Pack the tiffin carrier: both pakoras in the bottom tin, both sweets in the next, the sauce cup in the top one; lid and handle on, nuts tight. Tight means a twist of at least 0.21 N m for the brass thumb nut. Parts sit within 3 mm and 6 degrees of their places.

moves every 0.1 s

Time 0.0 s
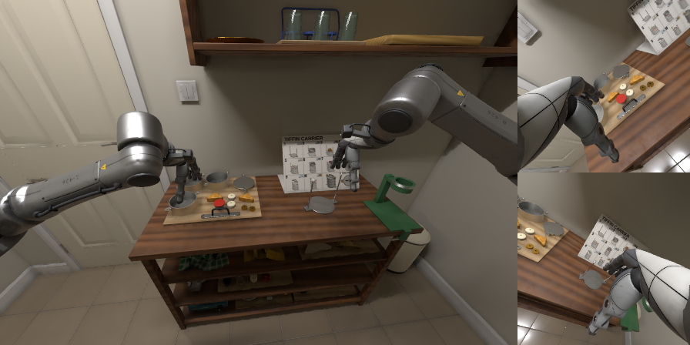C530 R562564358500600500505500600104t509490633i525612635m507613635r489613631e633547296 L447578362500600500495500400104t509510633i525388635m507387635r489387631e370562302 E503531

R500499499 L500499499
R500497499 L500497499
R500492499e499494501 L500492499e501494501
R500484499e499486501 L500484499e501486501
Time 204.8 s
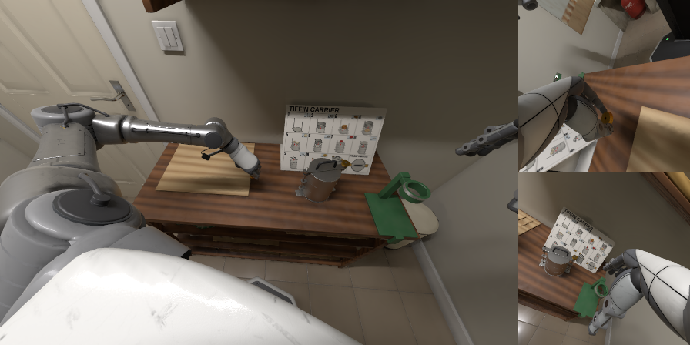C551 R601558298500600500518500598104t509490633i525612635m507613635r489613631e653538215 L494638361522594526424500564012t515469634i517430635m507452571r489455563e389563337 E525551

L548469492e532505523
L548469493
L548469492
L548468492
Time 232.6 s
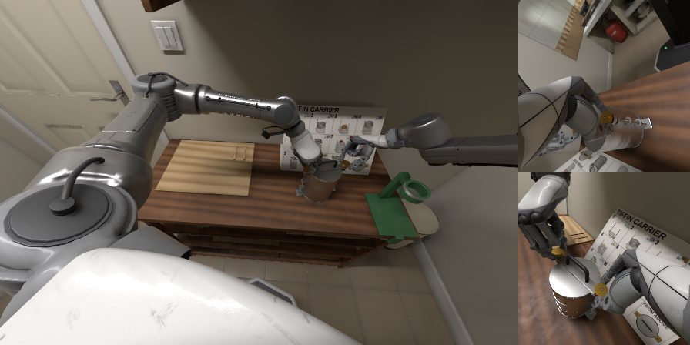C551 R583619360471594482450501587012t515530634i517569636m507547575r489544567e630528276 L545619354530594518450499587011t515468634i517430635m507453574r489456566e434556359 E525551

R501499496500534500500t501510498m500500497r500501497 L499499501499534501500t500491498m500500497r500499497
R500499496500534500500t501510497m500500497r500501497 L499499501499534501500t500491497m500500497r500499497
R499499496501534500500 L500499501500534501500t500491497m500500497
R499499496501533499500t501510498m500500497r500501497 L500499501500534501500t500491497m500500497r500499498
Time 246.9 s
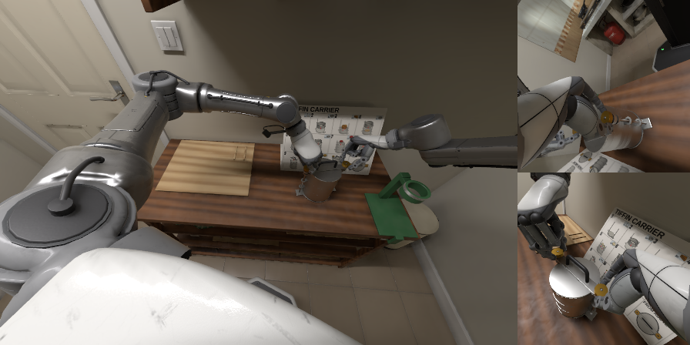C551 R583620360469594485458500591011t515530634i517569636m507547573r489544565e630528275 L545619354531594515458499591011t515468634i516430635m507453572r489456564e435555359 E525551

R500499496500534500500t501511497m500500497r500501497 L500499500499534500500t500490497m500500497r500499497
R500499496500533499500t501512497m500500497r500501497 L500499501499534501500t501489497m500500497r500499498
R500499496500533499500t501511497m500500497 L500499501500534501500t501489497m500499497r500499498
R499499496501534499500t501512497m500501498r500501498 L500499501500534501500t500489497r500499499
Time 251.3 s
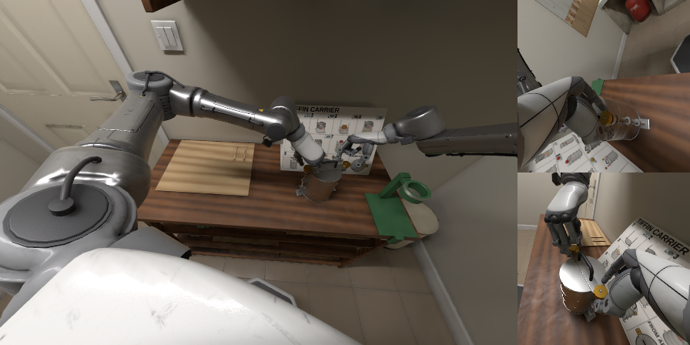C551 R583619360479594474422500562022t514524634i517578636m507547580r489543571e623531284 L545620354519595526423498563023t514476634i516422635m507453580r489456571e431557358 E525551

R499500500499480500500 L501498497501480498500e493525495
L500499498501493498500
hold
hold
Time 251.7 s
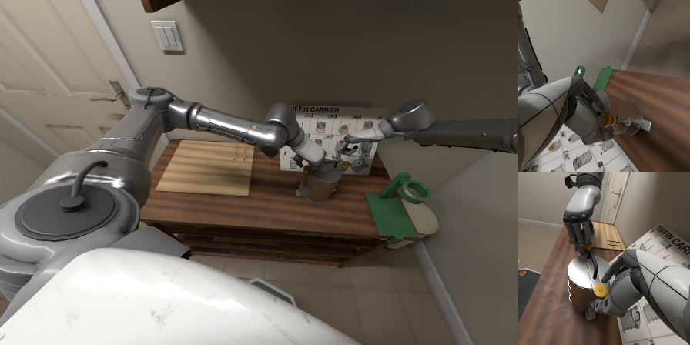C551 R583620360484594470412500548022t514524634i517578636m507547580r489543571e620537288 L545620353516594530412500548023t514476634i516422635m507453580r489456571e429564357 E525551

hold
L500499499
hold
R500499498
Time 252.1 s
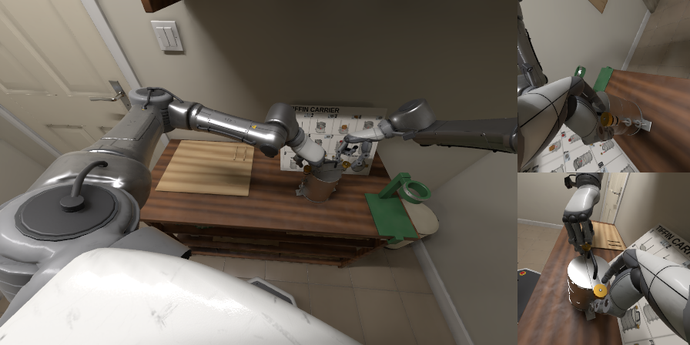C551 R583620360484594470412500548022t514524634i517578636m507547580r489543571e619537288 L545620353516594530412500548023t514476634i516422635m507453580r489456571e429564357 E525551

hold
hold
R500499498
R501499498
hold
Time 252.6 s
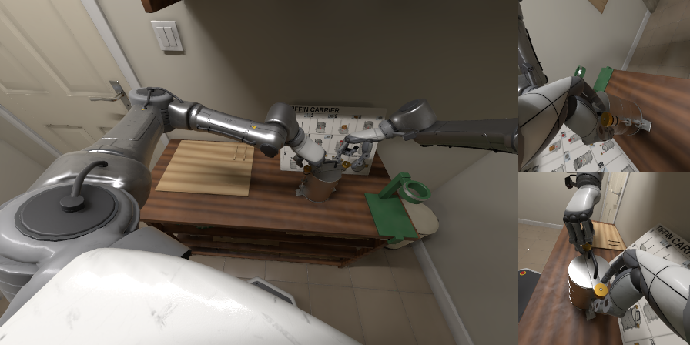C551 R583620360484594470412500548022t514524634i517578636m507547580r489543571e620537288 L545620353516594530412500548023t514476634i516422635m507453580r489456571e429564357 E525551

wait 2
Rt500502500i499495499 L500499499t500498500i500503500
R499499498500501500500t501505500i500493499 L500499500500501500500t501496500i500506500
Rt501508501i500494500 Li500505500
R499499498t500503500i500496500 Lt501496500i500505500
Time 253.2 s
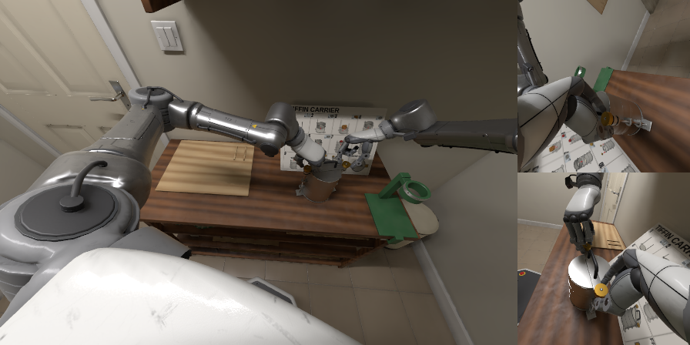C551 R583620360483594470413500549015t515528634i516573635m507547580r489543571e620536288 L545619354517594530413500549017t515473634i516426635m507453580r489456571e429563357 E525551

R499499499500501500500t501503500i500496500 Li500505500
Ri500498499 L500499500501501500500t500497500i500505500
R500499498500501500500t501507499i501494499m500500498r500500499 L500499499501502500500i501503499
R500500498500503500500t500506499i500496499m500500496r500500497 L500500499500503500500t500494499i501506498m500500498r500500498
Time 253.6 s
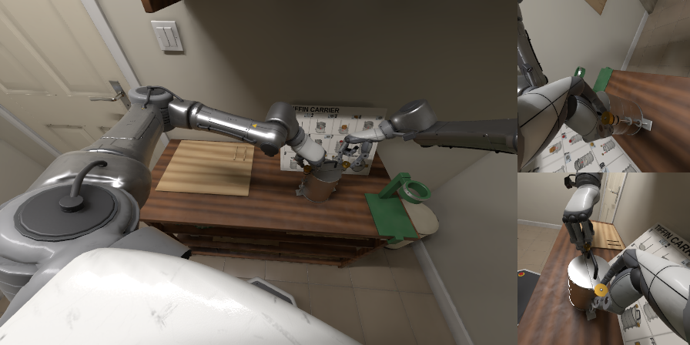C551 R583620360483594470413500550013t515530634i516571635m507547580r489543571e620536287 L545619354517594530414500550014t515471634i516430636m507453580r489456571e429563357 E525551

R500499498500507500500i500495499 L499500499500507500500t501490497i502510497m500500496r500500497
R500499498500513500500t500505499m500500497r500500497 L498499499500513500500t501490497i501509497r500500497
R501499498500522500500t501506499i501495499m500500497r500500497 L498500500500521500500t501489497i501510497m500500497r500500497
R501499497500529500500t500507498m500500497r500500497 L498500501500529501500t500490498m500500497r500500497
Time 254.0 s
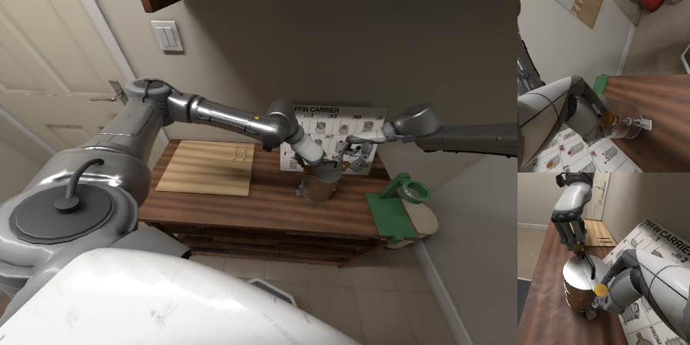C551 R583620360478594473424501565013t515530634i516570635m507547575r489543567e625533283 L545620354522594526425500566012t515469633i517431635m507453576r489456568e430558358 E525551

R501499496501533500500t501508498i501494499m500500497r500501497 L498499501500533501500t500490498m500500497r500500497
R501499496501534500500t501509498i501493498m500500497r500501497 L499498501499534501500t500491498m500500497r500500497
R500499497500534500500t501510498i501491498m500500497r500501497 L499499501499533500500t500491498i502511497m500500497r500499497
R499499497500534500500t501511497i501490497m500500497 L499499501499534500500t500491498m500500497r500499497
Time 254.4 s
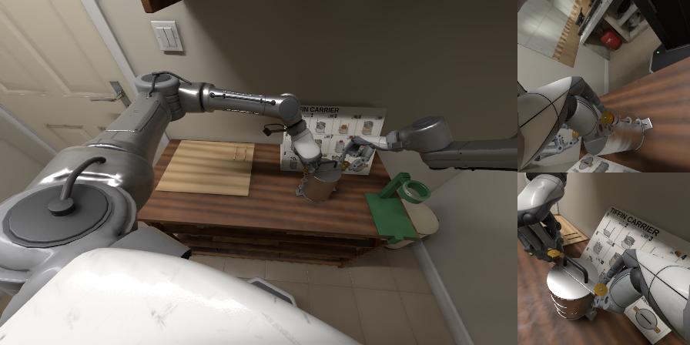C551 R583620360468594487464501593012t515530634i517570635m507547571r489545563e631527273 L545620354532594513464500593012t515469634i516430635m507452572r489456564e438557360 E525551

R499499496500533499500t501512497m500500497r500501498 L499499501500534501500t500491498m500500497r500499497
R499499496501533499500t501512497m500501498 L500499501500534501500t500491498m500500497r500499498
R499499496501534499500t501512497m500501498r500501499 L500499501500533501500t500491498m500499498e542502501
R498499497500534500500t501512497r500501499e494493505 L500499501500533501500t500491498r500498499
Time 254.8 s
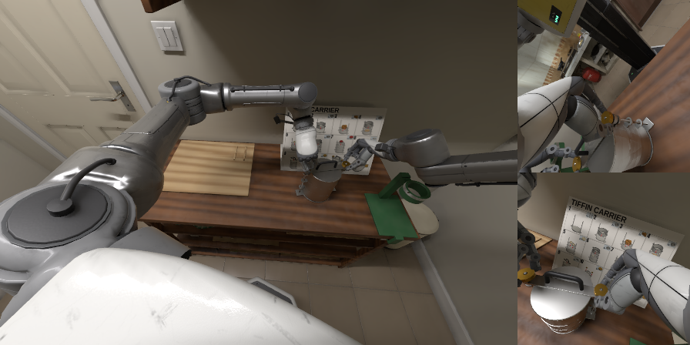C551 R583620359466594502506500600012t515531634i516569635m507548569r489545561e632520270 L545620354535594498506500600012t515469634i517431635m507452569r489455561e451559360 E525551

R498499497500533500500t501512497e497505506 L500499502501534501500t500490498
R498500497500533499500t501512497e499514507 L501499502501534501500t500490498
R498500497500534498500t501512497e499521510 L501499501501533502500t500491498
R497500497499532499500t501512497 L501499501502531502500t500491497
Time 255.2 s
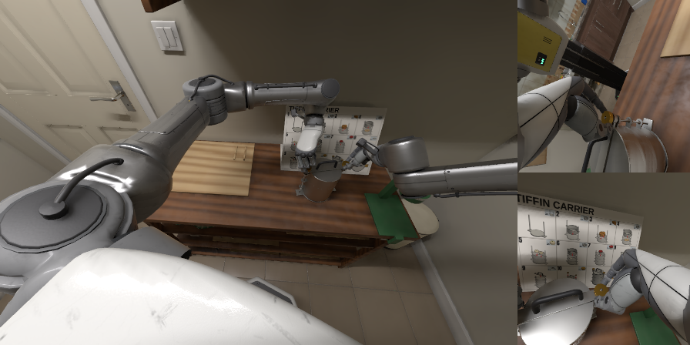C551 R583619359471594520557500582012t515531634i516569635m507548568r489546560e632524272 L545619354529593479557500582012t515469634i517430635m507452568r489453560e467558359 E525551

R498499498500520499500t501512497 L501499500502520501500t500491497
R498499499t501511497 L500499500501508501500t500491498
R499499499500501499500t500509498i501492498 Lt500492498
Rt500506499i501495499 Lt500491498
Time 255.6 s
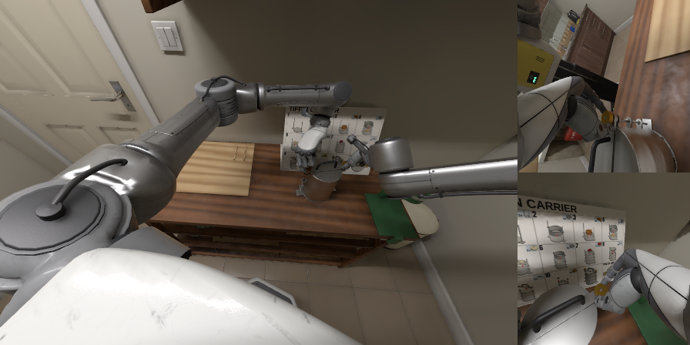C551 R583620359476594524570500571012t515531634i516570635m507548568r489546560e631526274 L545620354524594475571500570012t515469634i517430635m507452568r489453560e473558358 E525551

Rt500504499i501496499m500500502r500500502 Lt500491498
Rt500504499m500499503r500499503 Lt500491498
Rt500505499i500496499m500499503 Lt500491498
Rt500505499m500500502 Lt500492498
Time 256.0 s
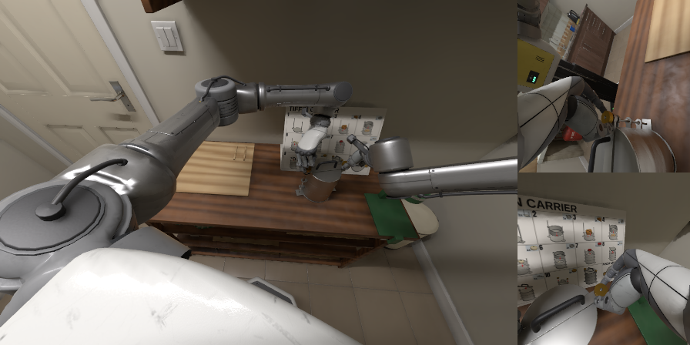C551 R583620359476594524570500571012t515531634i517570635m507547570r489545563e630526275 L545620355524594476571500570012t515468634i517430635m507452568r489453560e473558358 E525551

Lt500492498
Lt500492498
R499499500 Lt500492498
R498500501 Lt500492498
L499499499t500492498
R499499500 Lt500492498
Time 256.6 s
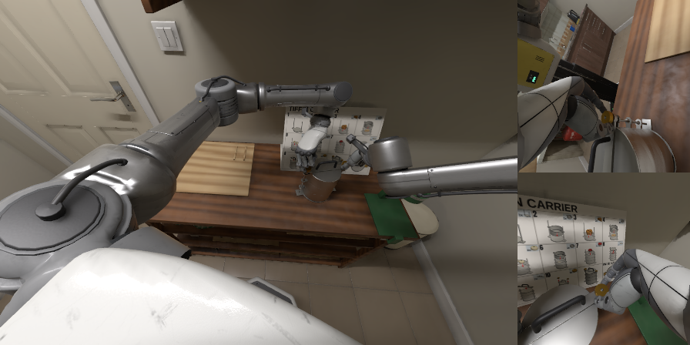C551 R583620359476594524570500571012t515531634i516570635m507548571r489545563e630526275 L545620355524594476571500570012t515468634i517430635m507452568r489453560e473558358 E525551

Rt500506499i501495499 Lt500493498i501510498
Rt500507498i501494499 Lt500497499i501506499
Rt500504499i500497499 Lt500498500i500503500
Rt500500499i499500500 Lt500499500i500500499
Rt500499500i500501500 Lt500499500
Ri500501500 L499499499500499500500t500501500i500500499
R499499499500499500500t500499500i500502500 Li501500500
R500499499500498500500t500499500 L499499499500498500500t500502500i501499500
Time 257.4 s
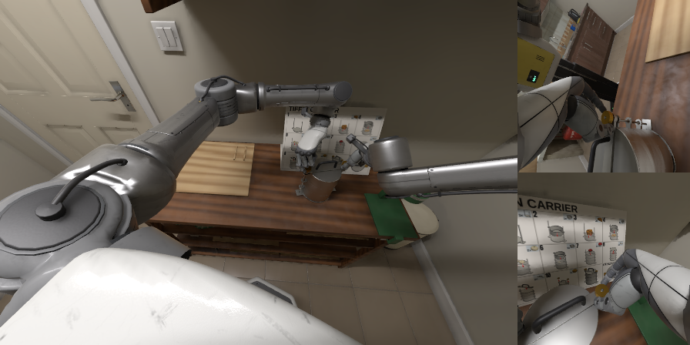C551 R583620359476594524570500571015t515529634i516572635m507548571r489545563e630526275 L545620355524594476570500571014t515470634i516428635m507452568r489453560e472558358 E525551

R500500499500494500500t499495500i500505500 L499500498500494500500t499504500i500495501
R500500500500489500500m500499503r500499504 L499500498500489500500
R501499501500479500500i500504500m500499505r500499505 L498499498501479499500t499504500m500501503r500501503
R501499501500466500500m499500506r500499506e511499485 L497498497501465499500i500499500m500501507r500503506e463502506
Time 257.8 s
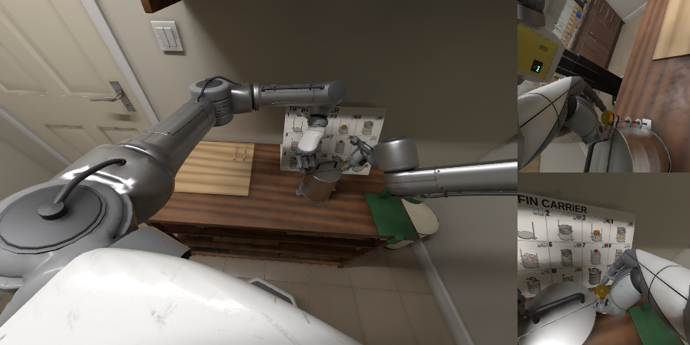C551 R583620360472594519557500582021t514524634i516577635m507547574r489544566e632526272 L545620354528594481557500582021t515474634i517423636m507452569r489453561e467559359 E525551

R501499501500456501500m499500506r500499504 L497499496500456499500m499502508r500503507
R500498502500453501500m500499503r500499503 L497499496499454499500t500501500i500499500m499501507r500502507e452500503
R500497503501453501500m500500502 L497499496499453499500m499500505r500501505e453496501
R499497503501454501500m500500501 L498499497500453499500
